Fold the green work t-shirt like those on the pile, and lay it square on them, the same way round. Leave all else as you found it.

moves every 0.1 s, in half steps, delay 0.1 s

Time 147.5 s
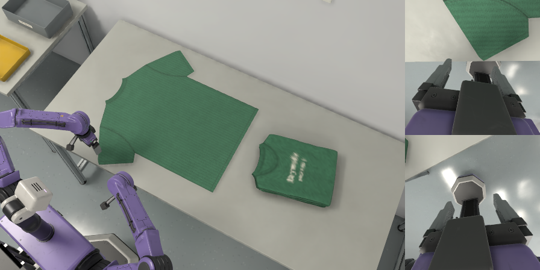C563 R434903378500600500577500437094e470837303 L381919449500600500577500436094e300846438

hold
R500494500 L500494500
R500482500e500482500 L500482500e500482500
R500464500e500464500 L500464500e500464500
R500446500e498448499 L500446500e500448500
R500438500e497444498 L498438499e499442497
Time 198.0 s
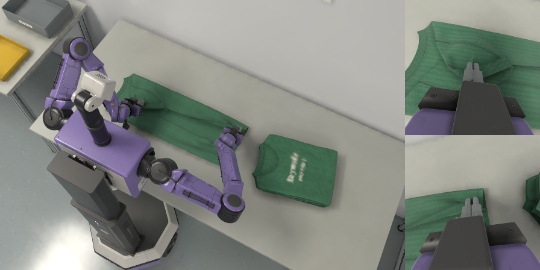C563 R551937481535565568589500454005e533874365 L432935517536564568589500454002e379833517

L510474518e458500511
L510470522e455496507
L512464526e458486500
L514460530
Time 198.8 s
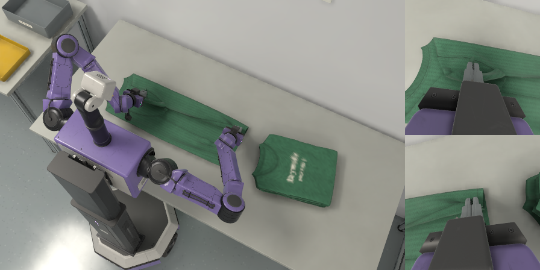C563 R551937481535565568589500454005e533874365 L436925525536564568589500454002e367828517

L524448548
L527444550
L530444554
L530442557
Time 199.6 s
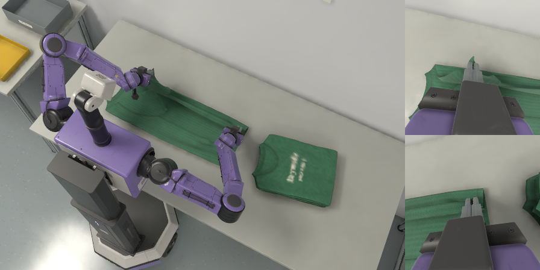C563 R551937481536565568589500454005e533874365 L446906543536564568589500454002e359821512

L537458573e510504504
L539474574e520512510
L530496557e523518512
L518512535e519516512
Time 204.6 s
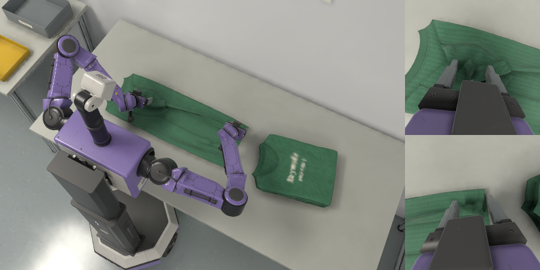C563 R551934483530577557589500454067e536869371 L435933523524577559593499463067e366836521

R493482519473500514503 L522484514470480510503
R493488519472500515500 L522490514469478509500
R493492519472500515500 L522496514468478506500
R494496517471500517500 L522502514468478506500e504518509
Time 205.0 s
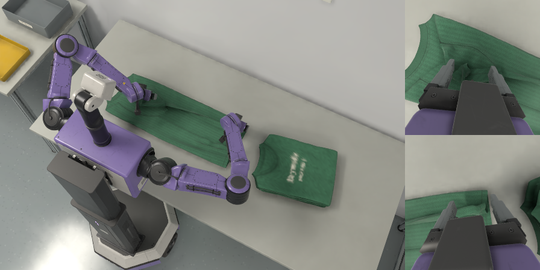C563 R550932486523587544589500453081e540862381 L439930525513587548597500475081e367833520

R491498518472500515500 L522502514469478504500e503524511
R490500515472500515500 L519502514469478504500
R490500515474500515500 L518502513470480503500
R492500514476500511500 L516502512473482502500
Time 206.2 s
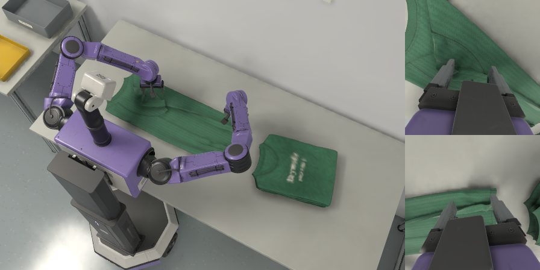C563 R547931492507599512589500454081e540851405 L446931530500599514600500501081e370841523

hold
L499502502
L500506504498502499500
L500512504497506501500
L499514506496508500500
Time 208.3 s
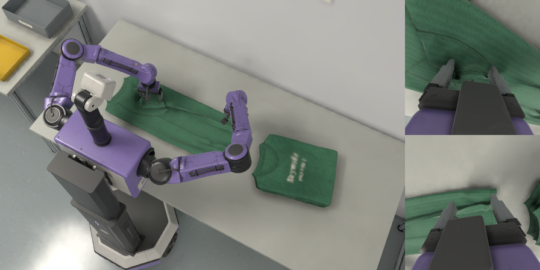C563 R547931492507599512589500454081e540850406 L442941524500600500599500484081e367849526

L481500441500478500500
L481500441499478502500e499480494
L481500441499480502500e499482494
L479500440499482502500e500484496
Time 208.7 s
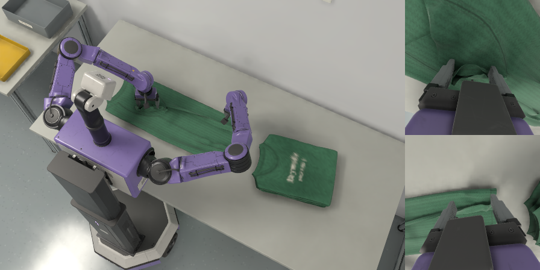C563 R547931492507599512589500454081e540850406 L439941514500600500600500497081e367845525

L481500441500486500500
L481500441500488500500
L485500445
L490498456
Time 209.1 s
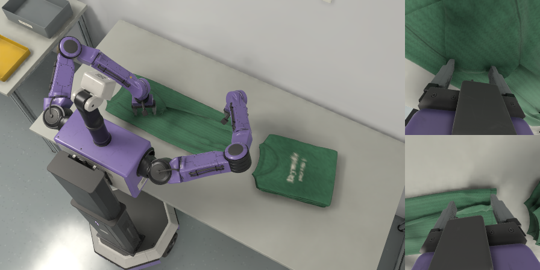C563 R547931492507599512589500454081e540850406 L436941504500600500600500505081e367842524

L495490466
L497482475498502499500e498492496
L498472480498504499500e493490496
L501466484500506500500e492486495
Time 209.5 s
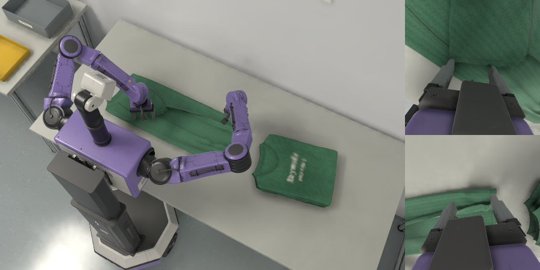C563 R547931492507599512589500454081e540850406 L435939498500600500600500506081e368840523

L501462487500506500500e493482493
L502460489500506500500e491480492
L503462492e491482492
L503466495499504502500e493484493
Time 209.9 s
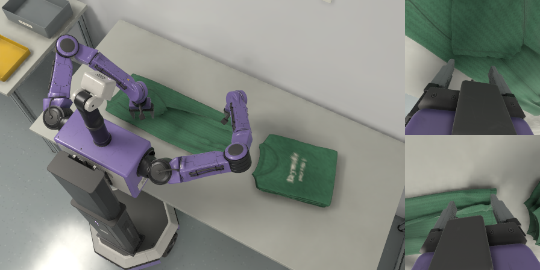C563 R547931492507599512589500454081e540850406 L435933496500600500600500502081e367837522

L504474498e496488495
L503484499
hold
hold
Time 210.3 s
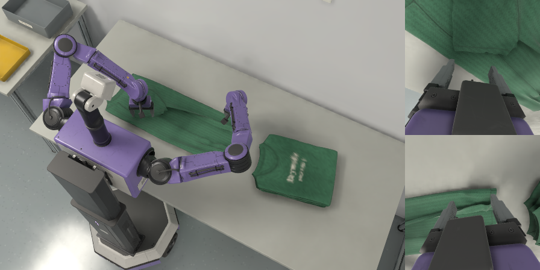C563 R547931492507599512589500454081e540850406 L436929496500600500600500501081e366835521

hold
R497498501500496500500 L502498497500506500500
R494496501499492502500 L506496494500512500500
R493494503499486502500 L510494492500516500500
R492492505497484501497e501506503 L511494493502520501497
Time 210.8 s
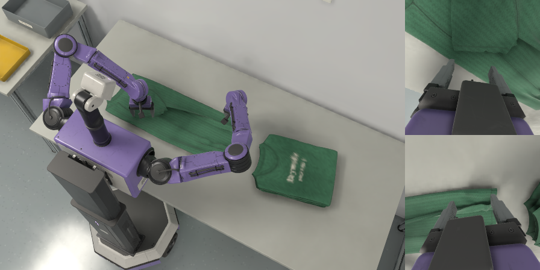C563 R546931492506599512590500456081e540850406 L436928495500600500600500497081e366835521

R490492505498482499500 L514492492502522501500
R487490506498480499500 L515492491502526501500
R487490506497478501500 L516490489500530500500
R484488507497476501496 L517490487500532500496e515508502
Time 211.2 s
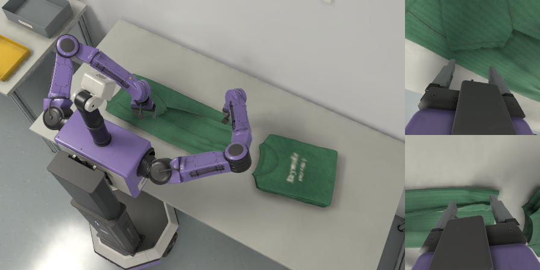C563 R544929493505599512594499466078e540851406 L439927494499600501599501484078e369835520

R484488507497474501500 L520490487502534501500e517510503
R483486508497472501500 L522488488502536501500
R482486510497470501500 L523488486503538499500
R482484510497470501495 L524486484503542499495
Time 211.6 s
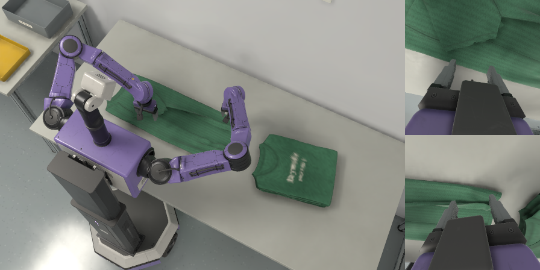C563 R542927494503599511598499481074e539850407 L442925492499600502593502464074e372836521

R480484509497468501500 L525486483502544501500
R480484509496466500500 L525486483502546501500e527510498
R479484511496464500500 L527486484502546501500e526514500
R479484511496464500495 L528486482502546501495e526514500
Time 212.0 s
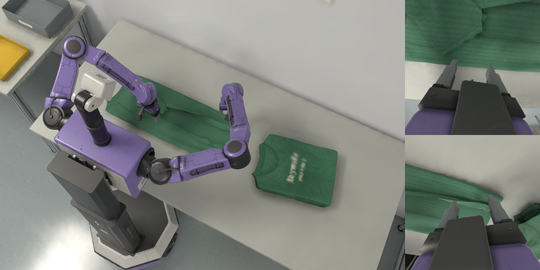C563 R538925496501600509600499500069e539849409 L446923489499600503581503441069e376837520

R476482511497464501500 L529484483502548501500e527512498
R478482510497462501497 L529484483502548501497e528512496
R478480510497462501500 L529484480502550501500e525512497
R478482510496462500497 L529484480502550501497e527512495
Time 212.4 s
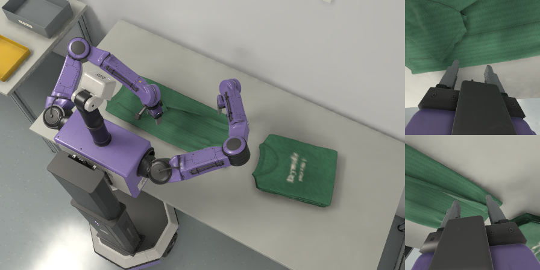C563 R535922498499600507598499522061e538849412 L451920486499600504561504421061e380839520

R478482512496462500500 L529484480502550501500e527512495
R478482512496462500500 L529484483502550501500e528512494
R479482511496462500500 L531484481503548499500e528512494
R478482510496462500495 L529484483503548499495e528512494
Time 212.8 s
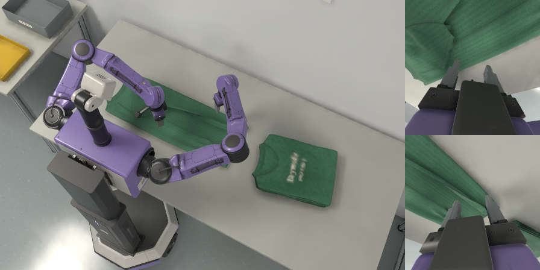C563 R531919500498600504590500543058e538848414 L456918483500600505536505407058e385841519

R479482508497464501500 L529486480502548501500e525512494
R480484509496464502500 L527486484502546501500e526512493
R480484509496466502500 L527486484502544501500e523512493
R482484510496468500496 L525486483502544501496e523512493
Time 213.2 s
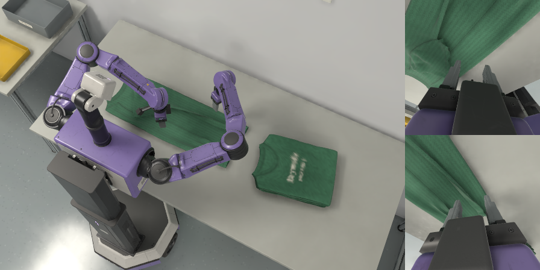C563 R528916501497600501579502561053e537847417 L461915480501600507509506401053e389843518

R482484510496470500500 L524486484502542501500e523512493
R483486508498470499500 L522488483502540501500e520512494
R483486508497472501500 L522488488503536499500e518512495
R484488507497472501496 L521490485503534499496
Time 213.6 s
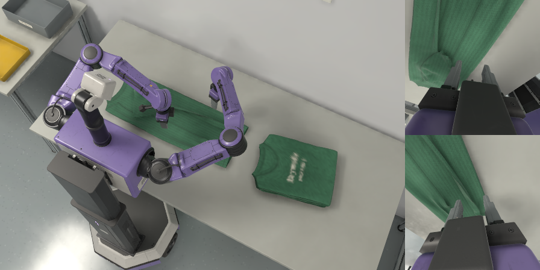C563 R525913503497600499567503575049e535846420 L465913477502600507484507402049e393845517

R486488508497476501500 L519490488503532499500
R489490507497478501500 L517490487502530501500
R488490504498480499500 L515492491500526500500
R488492504498482499500 L514492492500524500500
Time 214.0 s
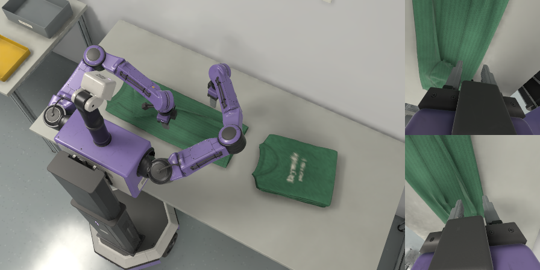C563 R522911504497600497555505583045e535846423 L469911475503600508466508406045e396846516

R491492504498484499500 L511494493500520500500
R492494505499486502500 L510494492502518501500e512510496
R496496502
R497498501500496500500
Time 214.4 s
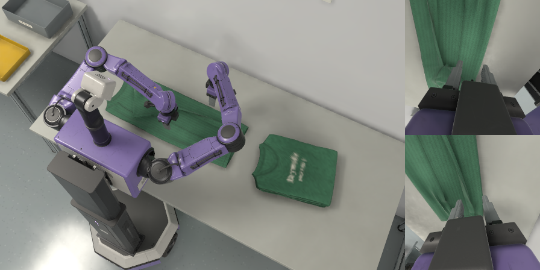C563 R521910504497600495547505588045e534846424 L471910474504600508455508411045e398847515

hold
hold
hold
hold
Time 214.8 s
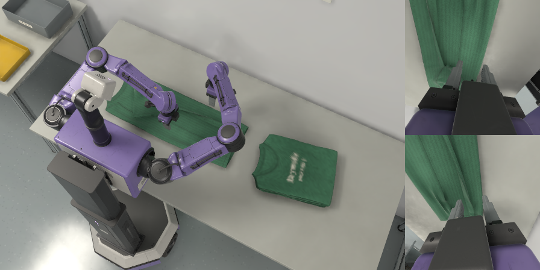C563 R521910504498600495546505589045e534845424 L471910474504600508454509412045e398848515

B496500500
B486500500
B472500500
B458500500
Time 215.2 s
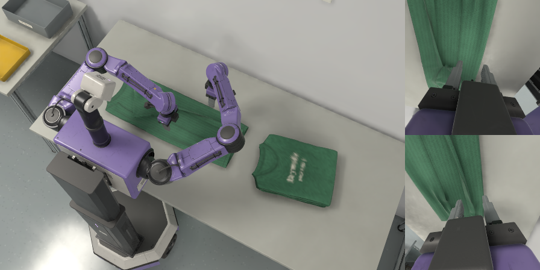C563 R520911502497600495546506588045e533845422 L470910472503600507454508412045e397848513

B446500500
B439500500
B436500500
B439500500
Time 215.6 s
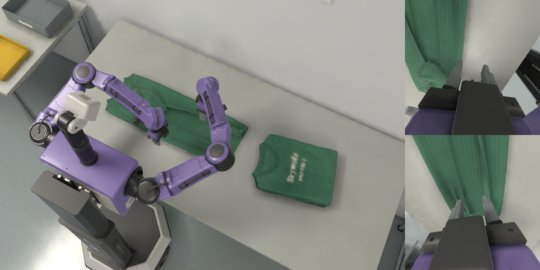C563 R509910482498600495546505589045e523845405 L459910451504600508454509412045e388848495

B445500500
B456500500
R502502504 B469500500
B485500500
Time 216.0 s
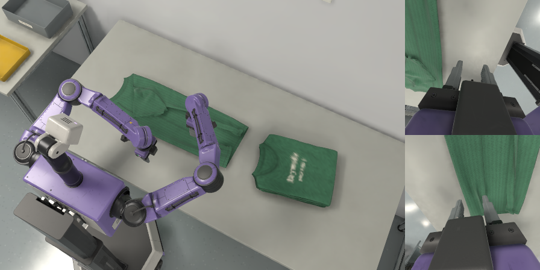C563 R499909463498600496546505589045e513845385 L449910432504600508454509412045e378848475

B496500496
B501500488
B501500476
R500498496 L500498496 B500500465
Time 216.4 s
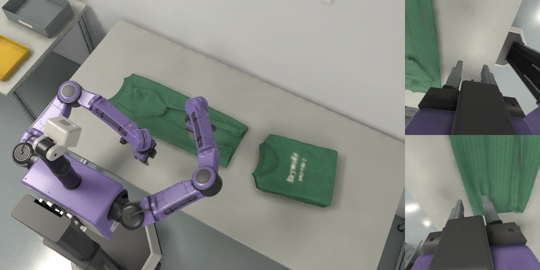C563 R500910460498600495548505588045e511845380 L450910430504600508452509412045e377848472

B500500455
B500500446
R503502499 L503500499 B500500438
R503502499 B500500430
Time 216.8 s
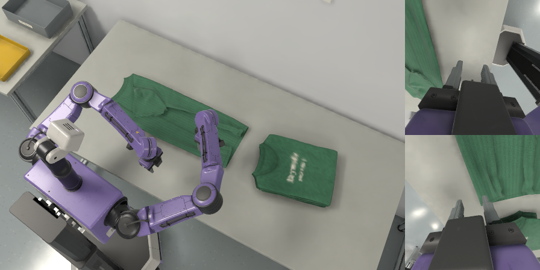C563 R511910443497600496559505580045e512845365 L457910420505600507441509420045e389848472

L501500498500502500500 B500500424
B500500420
R499498497 L499500497 B500500417
B500500415
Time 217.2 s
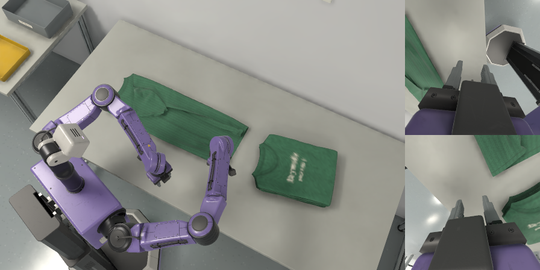C563 R524910413496600497575505566045e508846338 L467910403506600506425509435045e411848468

B500500414
B500500415
B500500418
B500500422
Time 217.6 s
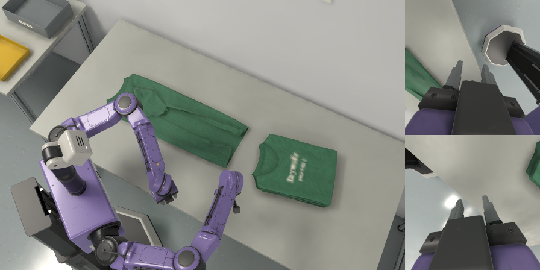C563 R531910378495600498589505546045e497845309 L473910382508600504411509455045e434848459

B500500428
B500500434
R499500502 B500500442
L499500502 B500500451
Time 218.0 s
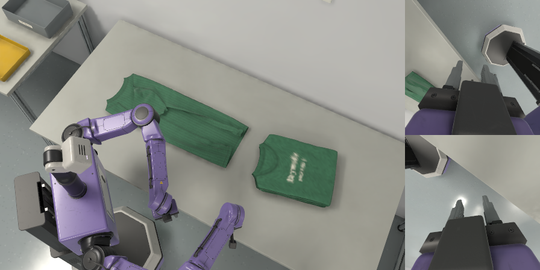C563 R530910349495600499596505527045e482845287 L474910364508600503404509473045e452848447

B500500461
R500500504 B500500471
B500500482
L501498503 B501500493
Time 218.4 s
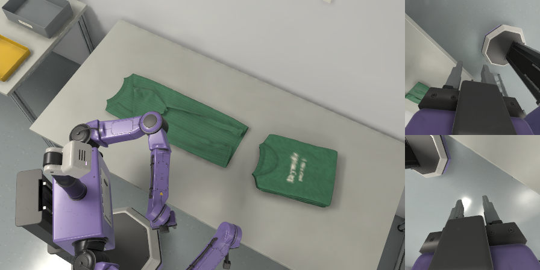C563 R527910334495600499598505517045e472845276 L472910355509600502402509484045e460848438

R501500503 L500498504 B508500499
B521500501
R505502503 B536500501
L511504502499498502500 B549500501
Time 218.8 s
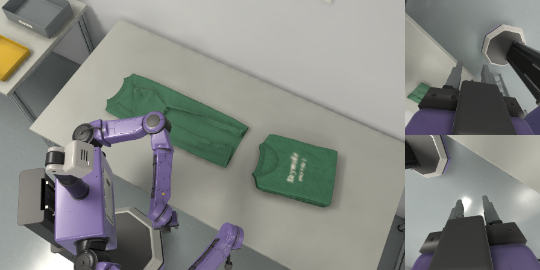C563 R531909334496600499599504516045e474845275 L476909356509600502402509484045e465848438

B558500500
B564500500
B565500500
B563500500
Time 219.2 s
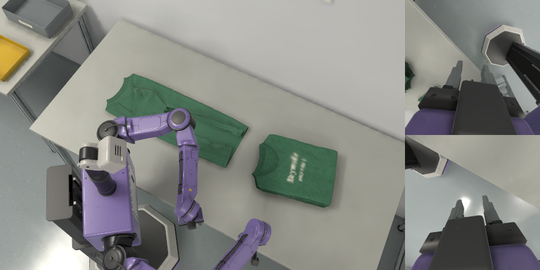C563 R556910338495600499599505516045e496845279 L501910360508600501402509483045e487848442

B556500500
B547500500
B534500500
B519500500
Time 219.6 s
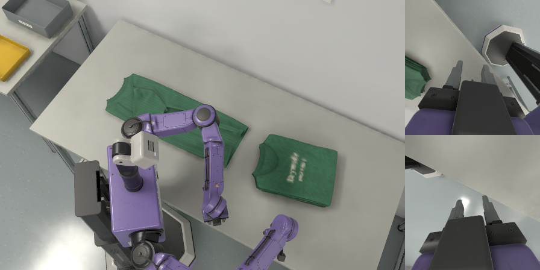C563 R578911342495600499598506516045e519845283 L523910363508600501402508483045e509848446

B506500502
B501500510
B502500521
R501500503 B504500533
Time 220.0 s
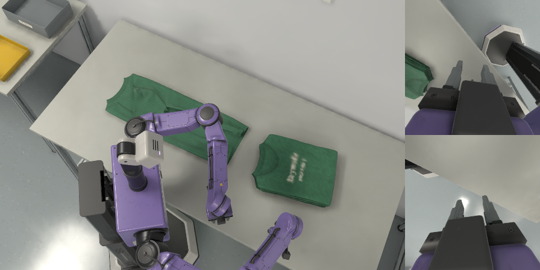C563 R580910344495600499598505518045e525845284 L525910365509600502402509482045e514848447

B506500543
B507500553
R498498503 B508500562
L496498502 B509501570
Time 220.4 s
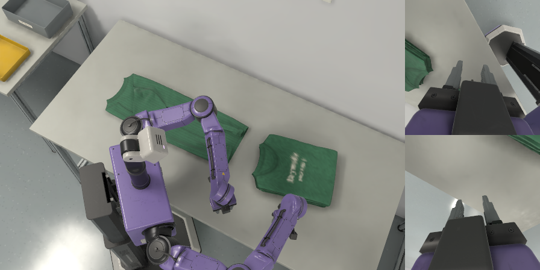C563 R586910364495600498595505530045e537845295 L529910377508600503405508469045e508848456

R500498504 L498500503 B510501576
B511501580
B512501582
R499500502500498500500 B512501585
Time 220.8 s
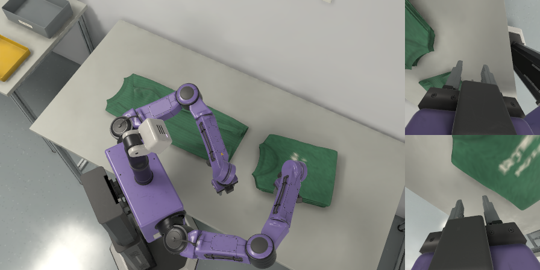C563 R590910398496600497586505550045e555845320 L531910398507600504414508450045e493848470

B512501585
B511501584
B511501580
B510501576
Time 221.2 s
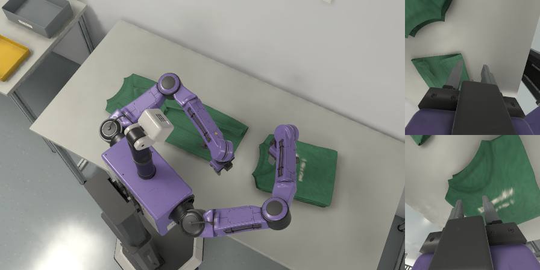C563 R585910435496600496571505570045e571845351 L528910422506600506428508431045e474848482

R499498497 B510501569
B508501562
B507500553
B506500543
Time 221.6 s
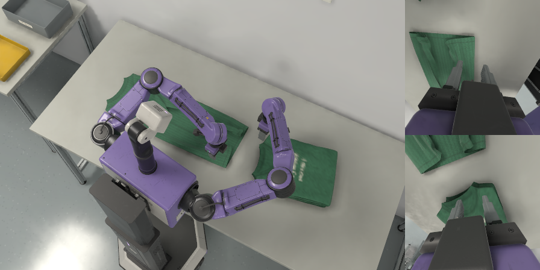C563 R575910463497600496557505582045e577845379 L521910439505600507443508418045e456848489

B505500533
R502500497500502500500 L501500498 B503500522
B501500511
L502498497
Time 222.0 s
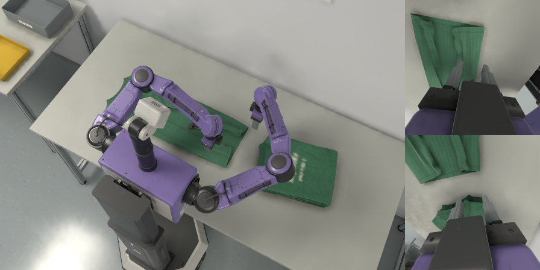C563 R569910475498600495550505587045e578845394 L517910447504600507450508414045e447848490

R500500496
hold
R500500500
hold
